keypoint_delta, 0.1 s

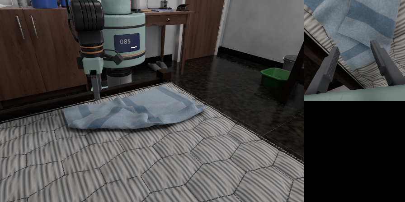R -170 283 539, 0 100 0, 16 0 -99, 56. Camera 914, 1 50 87, 100 -2 0

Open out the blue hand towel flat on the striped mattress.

R500501500499501500502501501
